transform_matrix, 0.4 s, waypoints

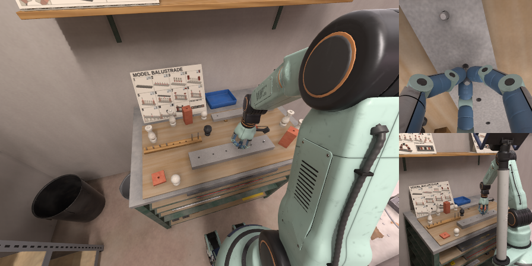R 392 -104 74, 0 0 -100, -67 74 0, 3, tips 0 -8 146, 9 6 147, -9 5 146. Base. Head -14 50. Camera 47 191 646, 62 -16 -77, -24 -97 0
matrix: -0.741 -0.672 -0.003 0.392 -0.672 0.741 0.002 -0.104 0.001 0.003 -1.000 0.074; gripper: 0.003; thumb: 0.000 -0.008 0.146; index: 0.009 0.006 0.147; middle: -0.009 0.005 0.146
base: 0.000 0.000 0.000
head: -0.244 0.872

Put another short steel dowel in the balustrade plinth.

matrix: -0.740 -0.672 -0.001 0.393 -0.672 0.740 0.001 -0.105 0.000 0.001 -1.000 0.070; gripper: 0.000; thumb: 0.000 -0.002 0.143; index: 0.001 0.000 0.142; middle: -0.002 0.002 0.142
head: -0.244 0.873
